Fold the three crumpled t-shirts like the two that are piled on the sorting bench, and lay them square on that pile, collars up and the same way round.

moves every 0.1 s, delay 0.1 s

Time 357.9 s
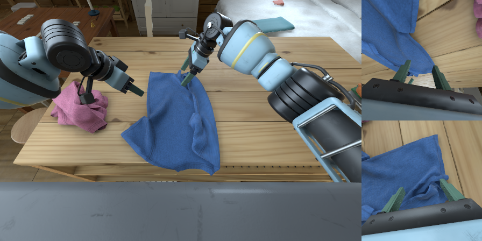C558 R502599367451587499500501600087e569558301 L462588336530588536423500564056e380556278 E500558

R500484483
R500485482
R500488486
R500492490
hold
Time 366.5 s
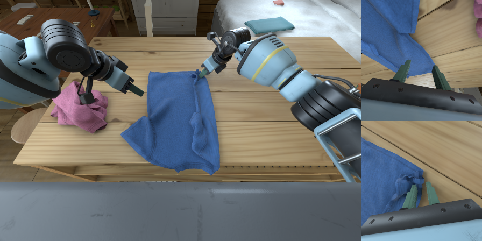C558 R527610383467588533571500571024e583563297 L462588336530588536423500564056e380556278 E500558

hold
hold
R501493499500500500504 L500500508500497500500
R502485499500500500511 L500500518500493500503e508496508
R503478498 L501499527500490500500
R502476494500500500504 L501499533500487500497
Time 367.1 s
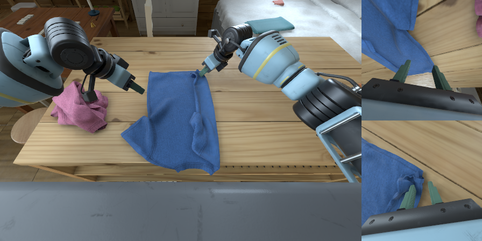C558 R528606382467588533571500571035e585561297 L462588342527588538419500559056e384555281 E500558

R497478482499501499500 L500503538500486500500
R489482470499503498500 L499504542500487500496
R481486462499503498500 L499506538500488500506
R475489460499503499504 L500506531501490500500
R473492459499502499500 L500506526501491500500
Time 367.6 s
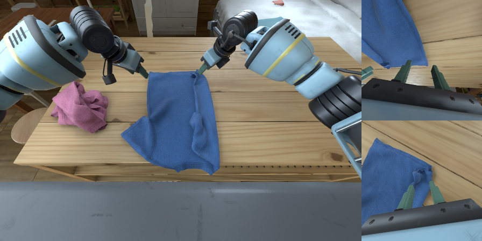C558 R522596369470589533573499568043e592559296 L462590361518589542408501538052e395556290 E500558

R473495460498502499500 L500505523501492500500
R471496459498502499500 L500506520501492500500
R469497458499502499504 L500506518501492501503e512497508
R470498459499502499500 L501505516500492500500
R470500461498503499500 L501504515500493500495
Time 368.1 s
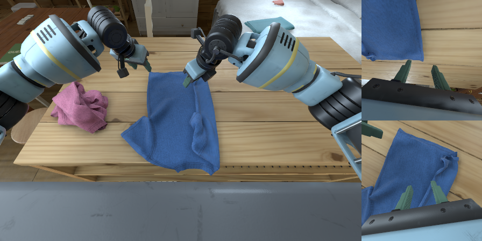C558 R507592346473590533576499565047e589560296 L462593372511588545403500524055e403555294 E500558

R468500463498503500500 L501504514500494500500
R465502463498503500500 L502505513500495500500
R463501464498503500500 L502504512500495500500
R462501465498502500506 L502504510501495500500
R460502466498502500500 L501504509501495500500
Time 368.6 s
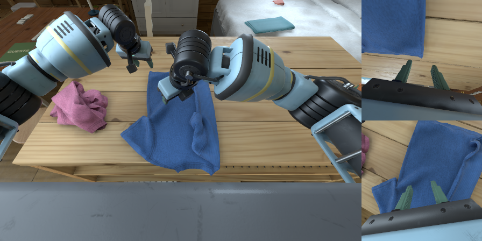C558 R489592327475592532580501560048e574562299 L463595380506589546401500513050e409555297 E500558

R459502467498503500500 L502504508500496500500
R458503469499503500500 L502504508500495500503
R459504473499503500500 L502504507500495500500
R458506474498503500500 L501506504500495500496
R458508476498503501503 L501508502500495500500
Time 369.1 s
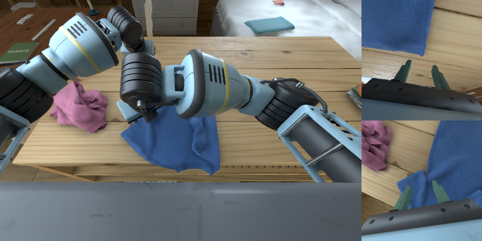C558 R467594310477592531583502556053e551563299 L464597384502589547400500504053e414556298 E500558

R463516482 L501512501
R470522490500500500496 L500514501
R479522495 L500513500
R487516496 L500509500
R494509498 L500505500500499500500
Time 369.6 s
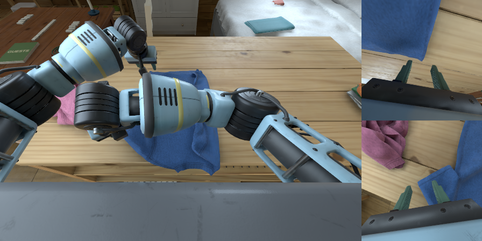C558 R451604303478593530584503554052e538566294 L464603384501589547400500501049e416559298 E500558

hold
hold
hold
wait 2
R500505500 L499505500
R500510500 L499510500
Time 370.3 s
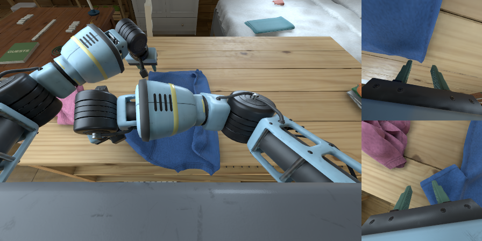C558 R449605303477593530584503555052e538567294 L464605384500588547400500500049e416559298 E500558

R500512500 L499512500
R500510500 L500510500
R500506500
hold
L500500500
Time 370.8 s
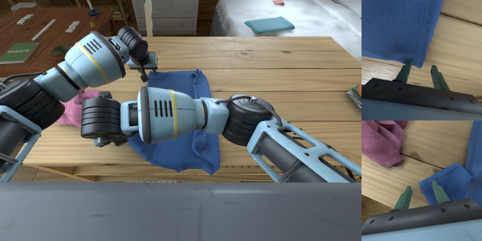C558 R449610303477593530584503554052e538569293 L463609384500588547400500500049e416561297 E500558

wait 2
R500501500 L500501500
R499502500
R499502501 L501502501
R499502501 L501503502
R500502501500500500494 L501503501500500500493
R502502501 L501501501
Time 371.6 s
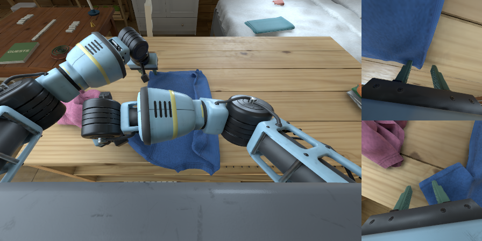C558 R449611303477593530584503554052e538569293 L464610385500589546400500500049e417562298 E500558

R503501501500500500487 L502500500500500500494
R503500502 L503500501
R502500502500500500494 L503501501500500500494
R503501502 L503501501
R503501502500500500490 L503500500500500500494
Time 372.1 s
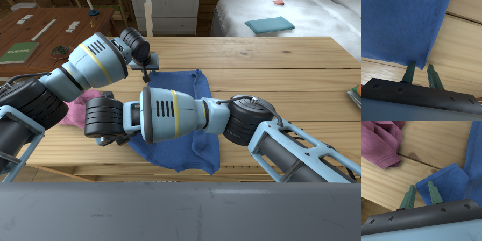C558 R450611304477593530584503554033e539570294 L465610385500589546400500500031e418562298 E500558

R503501502500500500490 L503500500
R502501502499500500495 L503500500501500500494
R503502503 L504500500
R503502503500500500492 L503501500500500500491
R503502503 L503502501500500500491
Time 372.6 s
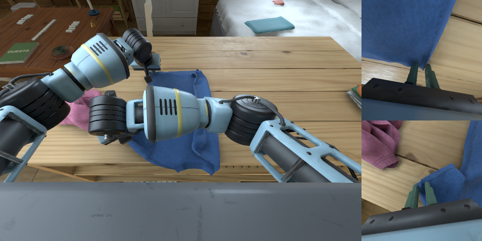C558 R452611305478593529584503554012e541570294 L467610385500588547400500500012e419562298 E500558

R502502502500500500497 L503503502500500500497
R503503502 L503503502
R503503502500500500495 L503503501499500500495
R504503503 L503503501
R504503503 L503503500
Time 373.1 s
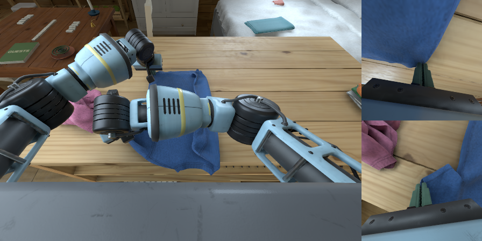C558 R453611306477593530584503555003e542570295 L468611386500588547400500500002e421562299 E500558

L502504500
R501503502
hold
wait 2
R502499501499501501500 L501502500
R504495501499502501500 L502499500
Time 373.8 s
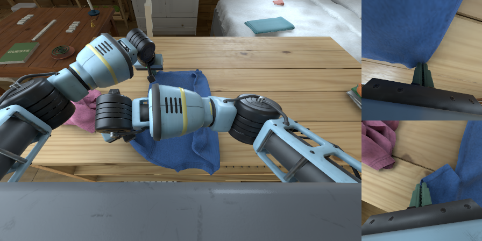C558 R454611307477593529584504554003e543570295 L469611386500588547400500500002e422562299 E500558

R505490501499502501500 L503495500
R507484500498503502500 L504491500
R511480500497504502500 L506487500501500500500
R514477501496504503500 L508487501
R516477501495505504500 L509487500500501499500
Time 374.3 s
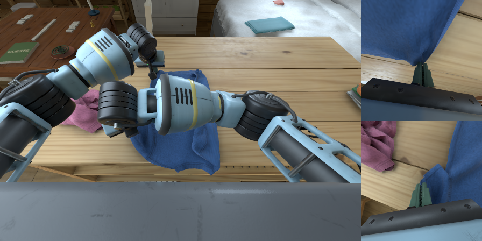C558 R459602307475593527587509549003e548568297 L472606386500588547400500500002e423560299 E500558

R518478501494508504500 L510487500
R521481501494508505500 L512488500501500499500
R524483501494508505500 L512490501
R527486501493509505500 L512492501500500499500
R527488500493509506500 L513494501
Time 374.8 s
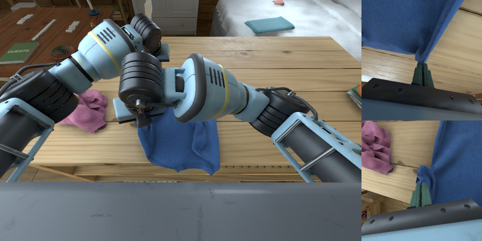C558 R471592307470593520591522534003e560568298 L478600386502588548400502501002e427558301 E500558

R527490500493509506500 L513495500501500499500
R529491500492509506500 L512495499501500499500
R530493499492510506500 L513497499501501499500
R530496499492510506500 L514499500500501499500
R529500499492510506500 L514501500500500498500e509497501
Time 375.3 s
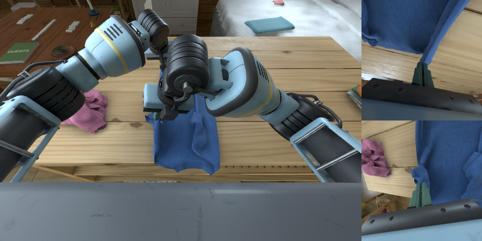C558 R487588307462591514592537513003e576573295 L485598386504587548400504502002e432557301 E500558

R528502499492509506500 L514501500
R527503499493509506500 L514502499501500499500
R527504500493510506500 L514504499501501499500
R528507500492510506500 L513505500
R527510500493509506500 L513505500500500499500
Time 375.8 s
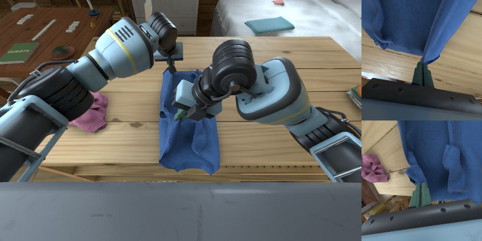C558 R502590307453588509588547491003e592580287 L492600386506587549400506502002e437557301 E500558

R525513500493509506500 L513507500500500499500
R524516500493508505500 L512509500500500499500
R522520500494507504500 L511510500
R518521500495506504500 L509511500501500499500
R514520501496505503500 L506512500
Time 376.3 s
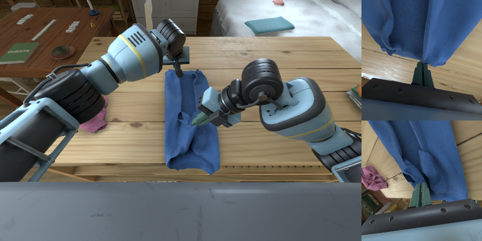C558 R514599307446584506580553473003e606587274 L498604385508587549400508502002e442559301 E500558

R510517501497504503500 L504511500500501499500
R507513501498503502500 L503508500
R504510501499502501500 L502506500
R502506501
R501502500500501500500
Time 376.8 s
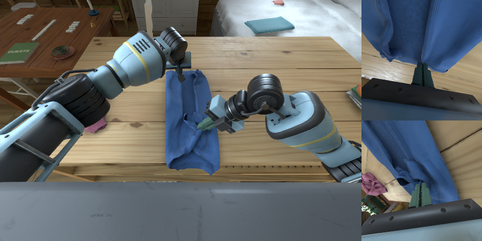C558 R517605307444583506577555468003e610589269 L500609385509586549400509503002e444561300 E500558

hold
hold
hold
L502501500
R501499501 L505501500
R503498501 L508500500
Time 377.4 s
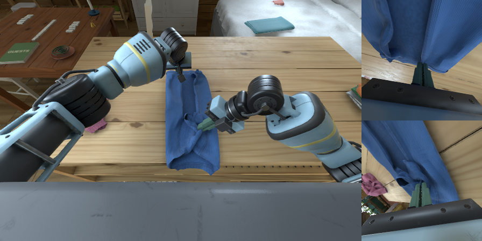C558 R518605307444583506577555467003e610589268 L501609385509586549400509503002e445561300 E500558

R504498501 L510500500
R503499500 L509500499
R502499500 L506500499
hold
hold
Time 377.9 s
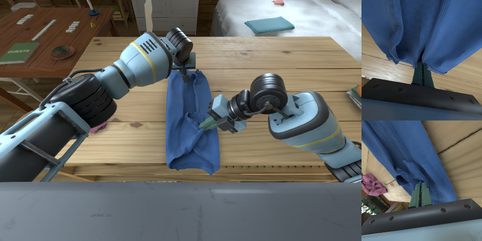C558 R519604307444583506577555467003e611589268 L504609385509586549400509503002e448560300 E500558

hold
R502499501500500500514 L501500500500500500514
R503498501500500500519 L503499501500500500518
R503497501 L504499501
R502497500 L503499500
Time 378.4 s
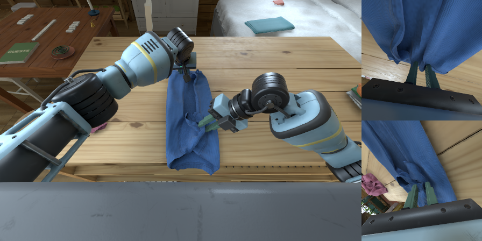C558 R520604308444583506577555467022e612588268 L505608385509586549400509503020e450560300 E500558

hold
hold
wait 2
R507495500500500500505 L508499501500500500506
R515489500500499500511 L515497501500500500507
R520483502504496499500 L514493500500501500500
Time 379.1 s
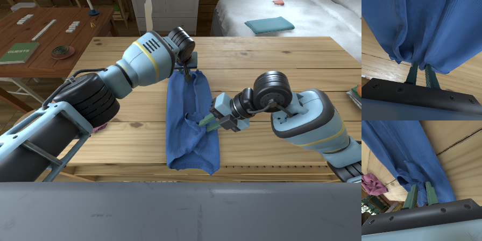C558 R522602307444583506577554467032e614586267 L508608385509586549400509503027e454559299 E500558

R521480506508493498504 L507490499500503501504
R518480514511491497500 L501488499500504501500
R516483522512490497504 L500486499500505501504
R513486527513489497500 L499486500500505502500
R510489530513489496500 L499487499500506502503
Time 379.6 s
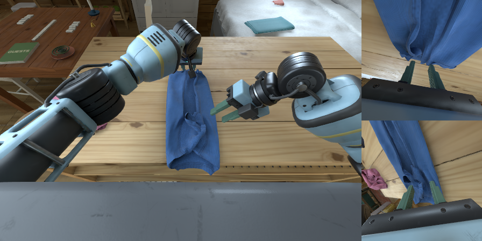C558 R532592315446583512583555489041e619579269 L511602385511587549401507510035e454556300 E500558

R506493531512489495500 L499490499500507501500e491493503
R504496530511489495504 L498492499501509501503
R502499529511488494500 L496494500501511501500
R501501530511488493500 L494495500500512501503
R501502532510489493500 L492496499500512501500
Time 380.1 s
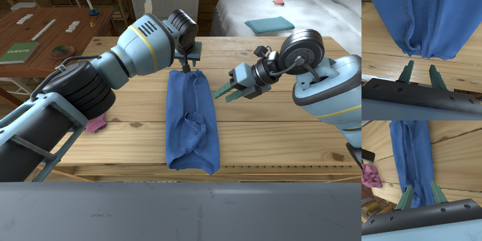C558 R535589331451585519587546519045e614575276 L509597385516586547403504526044e448554301 E500558

R501501533510488493504 L490495499501512501503
R501501535510488492500 L488496499501512501500
R501501536510488492500 L487496499500512500500
R500502538511489493500 L484497499500512500500
R499502540511489493504 L481497499501512501505
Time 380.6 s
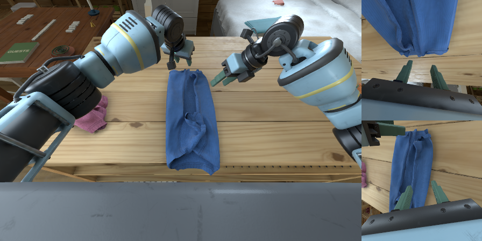C558 R535590349458587524585528545049e606571284 L503595384526586544412503547047e438555302 E500558

R498502541510489493500 L479497499501512501500
R498502541510489493500 L479497499500512501503
R498505540509489493500 L479498499500511501500
R498506539509490494503 L480498498500511501500
R497505531508492496500 L483498499500508501500
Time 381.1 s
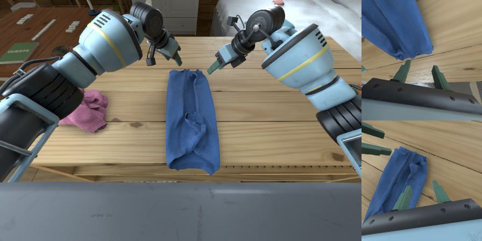C558 R534592371463588531575508566056e594565293 L492593383533586538424500565055e427556301 E500558

R498503522506495497500 L487499500500506500500
R499502512503498498500 L494499500
L498500500500501500504
hold
R501500500500500500500 L500500500500500500497
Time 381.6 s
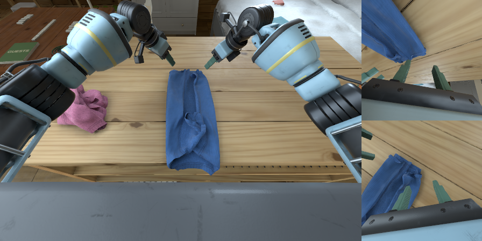C558 R533593379465587535571500571056e590564295 L488593383536586536429500571059e425556301 E500558

hold
hold
hold
R495506503500500500503 L501506503
R490512508500500500496 L502513507500500500497
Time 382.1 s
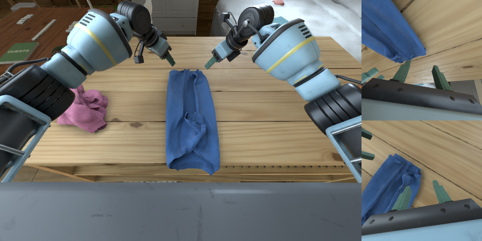C558 R533594380465587535571500571059e589564295 L488593384536586536429500571056e425556301 E500558

R486517513 L503520510500500500507
R485517515 L504523512
R487515513501500500500 L504521511
R491511510 L503515509
R496507505 L501508505
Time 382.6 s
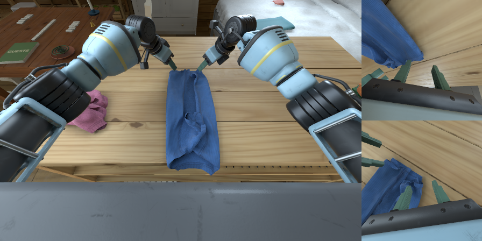C558 R526602386464587535570500571052e579564298 L489604389536586535429500571053e435558301 E500558

R499502502500500500503 L500502501500500500503
R500500500 L500500500
R499499500500500500495 L500500500500499500496
hold
R500500500
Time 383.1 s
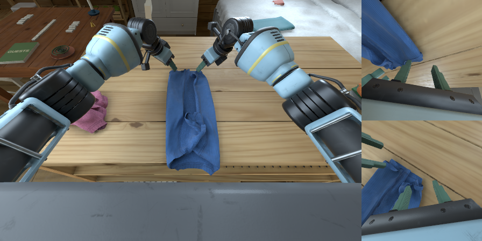C558 R526603387465587535570500571050e578564298 L489604390535586536429500570052e435559301 E500558

hold
hold
R500506500 L501505499
R499511500 L501510498500500500503
R498514499500500500503 L502512498
R497512499 L501510498500500500496
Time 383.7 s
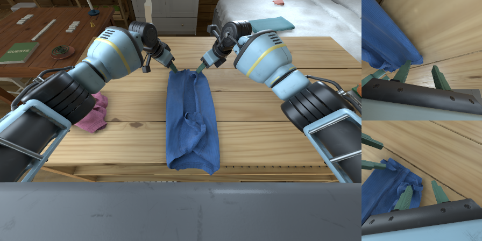C558 R525606387465587535570500571053e578565298 L490608389535586536429500570055e435560301 E500558

R498508499500500500495 L501507498
Le499497500
hold
hold
hold
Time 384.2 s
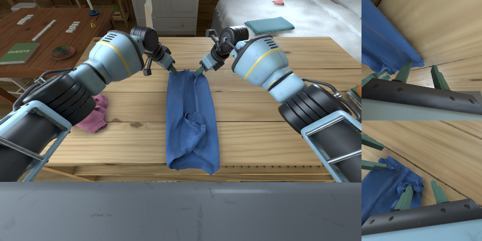C558 R525609386465587535570500571048e577567297 L490610389535586536429500570051e435561301 E500558

hold
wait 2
R500501501 L501501501
R499503501 L501503501
R498503501 L502503501
R498503500500500500494 L501503501500500501493
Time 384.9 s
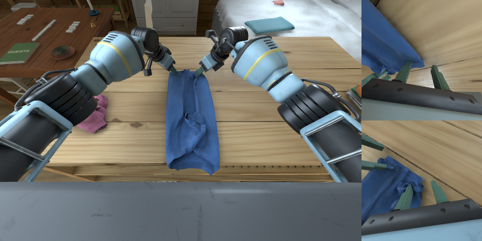C558 R525610387465587535570500571048e576567298 L490611389535586536429500570051e436561301 E500558

R498501499 L502501499
R498501498500500500489 L503501498500500500488
R498500498 L502502498
R498500498500500500494 L502502498500500500493
R498501498 L503502498
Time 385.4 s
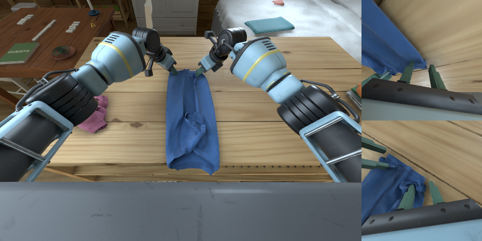C558 R523610386464587535570500571030e577567297 L492611388535586536429500570031e436561301 E500558

R498501498500500500494 L502502498500500500494
R498500498 L503502498
R498501498500500500490 L502503498500500500490
R497502499500500500490 L504503497500500501490
R497503499500500500496 L502503498500500501496
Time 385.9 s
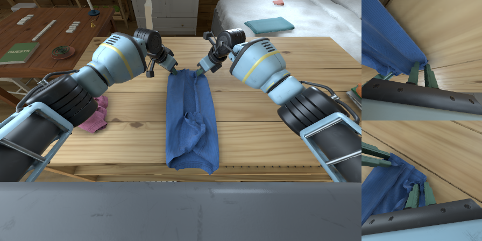C558 R522610385464587535570500571014e577568297 L493611387535586536429500570015e435562301 E500558

R496503499 L503503498
R497504499500500500496 L502504498500500500496
R497503499 L503504498
R497503499 L502504498
R496504498 L503504498
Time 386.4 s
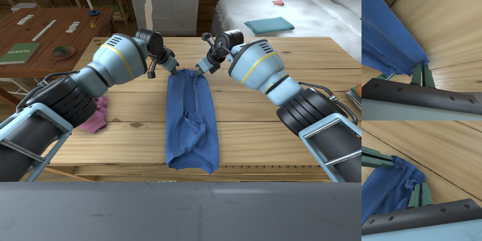C558 R521611384464586536571500571006e577569297 L494611386535586536429500570005e435562300 E500558

L502504498
R499504499499500500490
hold
L501505500
R499504500
hold
